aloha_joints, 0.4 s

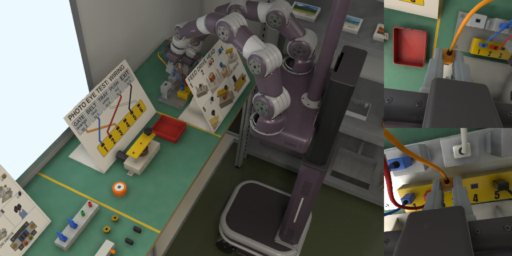R joints -2 48 36 59 -3 24 5, 582 -173 91, 23 -1 -97, -1 -100 1, 17. L joints -20 21 38 67 -9 38 26, 554 36 269, 30 0 -95, -1 -100 0, 17. Torso joints 813. Base. Camera -163 1304 1456, 29 -61 -73, -90 -45 1
[-0.343, 0.372, 0.662, 1.167, -0.163, 0.657, 0.449, 0.18, -0.040, 0.831, 0.632, 1.033, -0.049, 0.413, 0.094, 0.18, 0.813, 0.000, 0.000, 0.000]

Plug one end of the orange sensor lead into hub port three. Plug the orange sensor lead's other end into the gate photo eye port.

[-0.343, 0.372, 0.662, 1.168, -0.163, 0.657, 0.449, 0.00, -0.041, 0.828, 0.644, 1.042, -0.052, 0.397, 0.102, 0.00, 0.813, 0.000, 0.000, 0.000]
